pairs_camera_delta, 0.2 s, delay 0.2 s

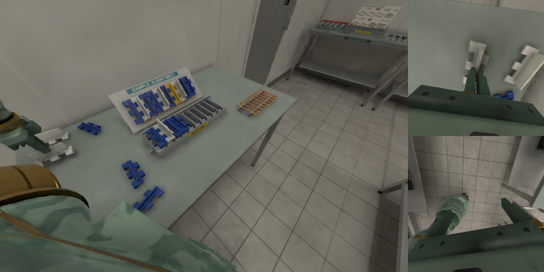R 544 161 177, 0 66 75, 90 33 -29, 110. L -598 49 512, 0 65 76, -60 -61 52, 4. Base. Head 26 49. Camera 1339, 0 -66 -75

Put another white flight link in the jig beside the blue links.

R: position x=+1 y=+0 z=+0 | L: position x=+81 y=-53 z=-14 rotation rx=-0.3 ry=+8.8 rz=+9.6 grip=-4 | base forward=+0 left=+0 turn_left=+0.0
